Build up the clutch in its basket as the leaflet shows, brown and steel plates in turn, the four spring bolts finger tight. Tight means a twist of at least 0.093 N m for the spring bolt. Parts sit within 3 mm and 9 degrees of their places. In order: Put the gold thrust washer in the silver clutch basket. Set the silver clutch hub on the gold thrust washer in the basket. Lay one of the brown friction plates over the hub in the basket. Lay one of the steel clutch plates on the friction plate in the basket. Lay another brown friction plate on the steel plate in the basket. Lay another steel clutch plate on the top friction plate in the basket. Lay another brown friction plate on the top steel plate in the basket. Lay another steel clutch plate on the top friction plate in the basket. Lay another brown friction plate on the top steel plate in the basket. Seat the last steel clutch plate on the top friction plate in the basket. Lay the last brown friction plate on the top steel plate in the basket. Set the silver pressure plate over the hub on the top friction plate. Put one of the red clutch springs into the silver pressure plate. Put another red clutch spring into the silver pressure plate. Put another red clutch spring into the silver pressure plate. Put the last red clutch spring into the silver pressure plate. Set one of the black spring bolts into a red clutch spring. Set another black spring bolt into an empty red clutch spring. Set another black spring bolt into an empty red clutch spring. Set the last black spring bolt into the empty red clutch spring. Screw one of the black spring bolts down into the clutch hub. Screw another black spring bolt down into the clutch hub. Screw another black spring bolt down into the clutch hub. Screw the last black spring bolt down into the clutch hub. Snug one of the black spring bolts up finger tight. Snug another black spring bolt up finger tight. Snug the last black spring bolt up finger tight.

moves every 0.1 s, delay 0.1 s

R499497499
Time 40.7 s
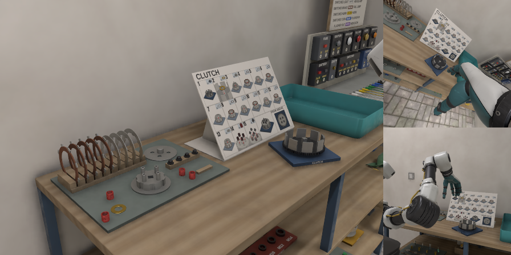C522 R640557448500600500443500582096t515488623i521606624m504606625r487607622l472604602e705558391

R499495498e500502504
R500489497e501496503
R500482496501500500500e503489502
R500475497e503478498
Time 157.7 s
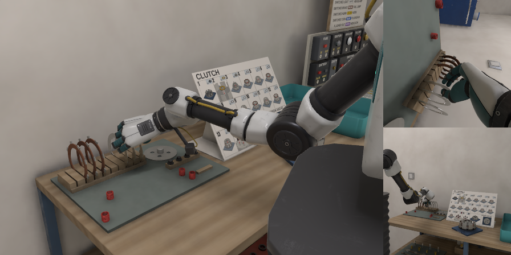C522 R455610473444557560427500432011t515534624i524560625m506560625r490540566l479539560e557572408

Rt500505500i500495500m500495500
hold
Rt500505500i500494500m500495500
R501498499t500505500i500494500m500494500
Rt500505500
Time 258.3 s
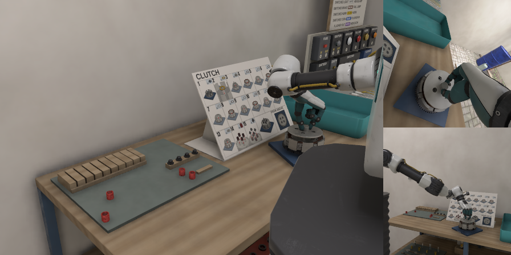C522 R597609507499600502597500524005t515534624i515563625m506545563r490543556l478542551e617545431

hold
hold
hold
hold
R500498498
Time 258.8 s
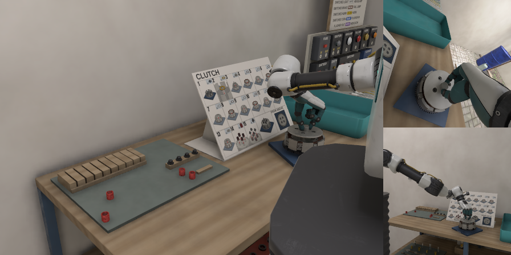C522 R597609507499600503597500524005t515534624i515563625m506545563r490543556l478542551e617545431

hold
hold
R499497498
R499498498
R500499498
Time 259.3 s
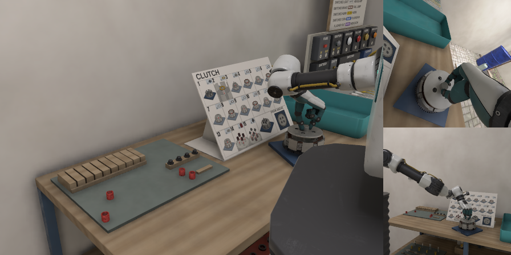C522 R597609506499600502597500524005t515534624i515563625m506545563r490543556l478542551e617545432

R500500498
hold
R500500499
hold
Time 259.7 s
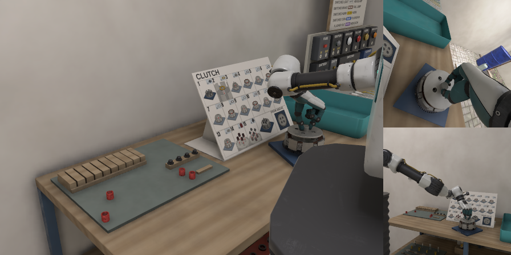C522 R597609506499600503597500524005t515534624i515563625m506545563r490543556l478542551e617545431

R499499499t504535483
R499498500
hold
R500497500
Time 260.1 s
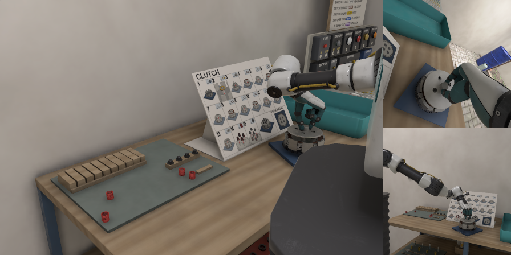C522 R597609507499600502597500524005t514534624i515563625m506545563r490543556l478542551e617545431

R500497500
R500498499
R499499498
R499500498
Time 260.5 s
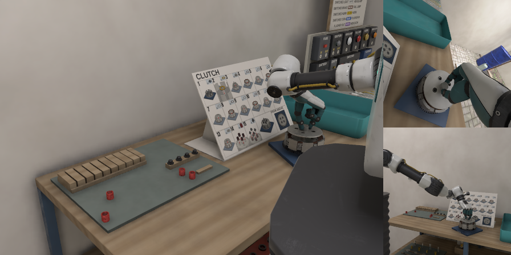C522 R597609507499600503597500524005t514534624i515563625m506545563r490543556l478542551e617545431

R500501498
hold
R500500498
R501499497
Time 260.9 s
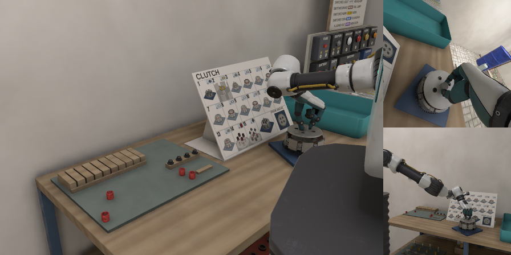C522 R597609507499600503597500524005t514534624i515563625m506545563r490543556l478542551e616546431

hold
R502498498
R501497497
R501498496
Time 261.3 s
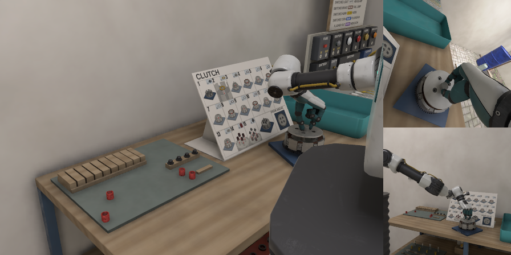C522 R598609507499600502597500524005t514534624i515563625m506545563r490543556l478542551e617545432

R500497497
R499496498
R499497498
R499499498
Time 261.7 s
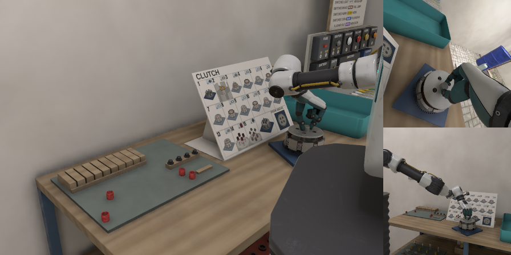C522 R598609506499600502597501524005t514534624i515563625m506545563r490543556l478542551e618544432

R500500498
R500501498
R500501499
R499501499
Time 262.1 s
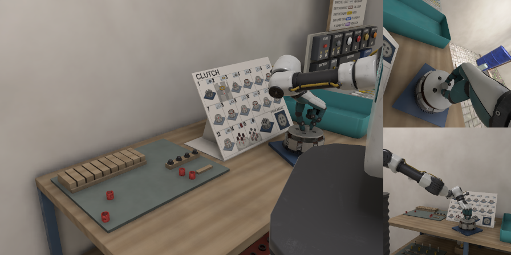C522 R597609506499600503597500524005t514534624i515563624m506545563r490543556l478542551e618544432

R499500499
R499499498
R498499498
R498498499
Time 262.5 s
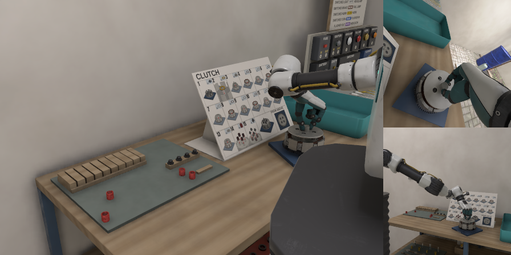C522 R597609506499600503597500524005t514534624i515563625m506545563r490543556l478542551e618545431

R497497499
R497498499
R498497499
R499496499
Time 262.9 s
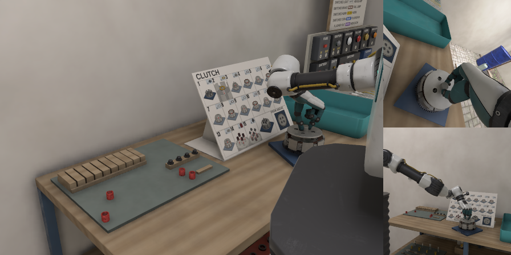C522 R596609506499600502597500524005t514534624i515563624m506545563r490543556l478542551e617545431

R500497500
R500499500
R500501499
R500501498
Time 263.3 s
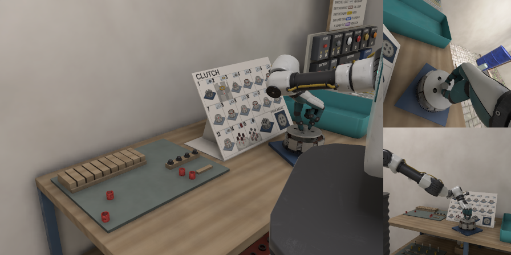C522 R596609507499600503597500524005t514534624i515562624m506545563r490543556l478542551e616546431

hold
hold
R501500498
R501499499
Rt506535482i506467483
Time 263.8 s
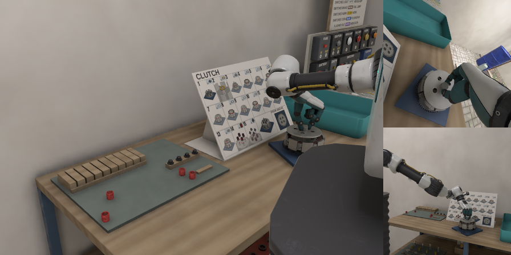C522 R596609507499600503597500524005t514534624i515562624m506545563r490543556l478542551e616546431

R501498499
R501498500
R501498500
R500497499
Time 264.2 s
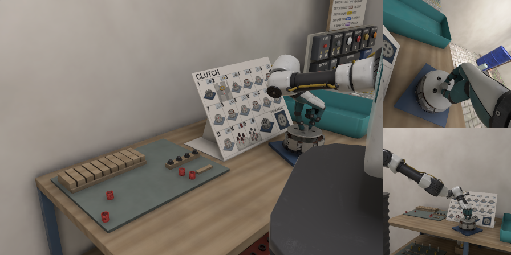C522 R597609507499600502597500524005t514534624i517563625m506545563r490543556l478542551e616546431

R500497499
R500498499
R500499499
R500500498
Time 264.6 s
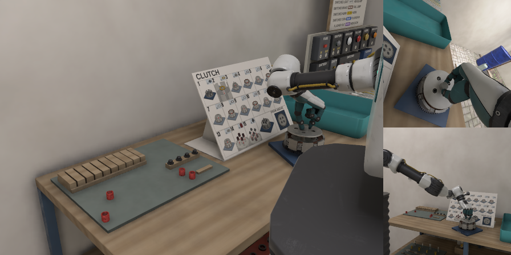C522 R597609507499600502597500524005t514534624i517563625m506545563r490543556l478542551e616546431

R500501498
hold
Rt507535482i505467483
R501499498
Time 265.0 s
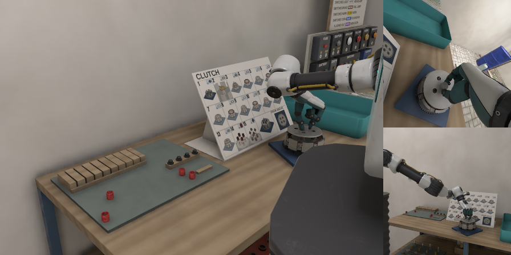C522 R597609507499600503597500524005t514534624i517563625m506545563r490543556l478542551e616546431

hold
R502499497
R501498497
R502497497
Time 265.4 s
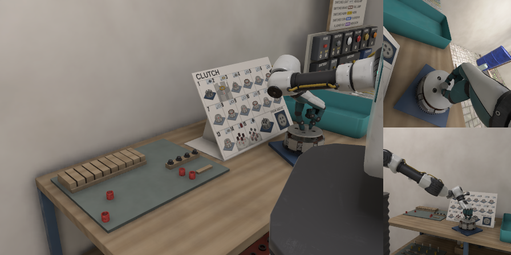C522 R597609507499600503597500524005t514534624i516563625m506545563r490543556l478542551e617545431

hold
R500496497
R499497497
R499498497
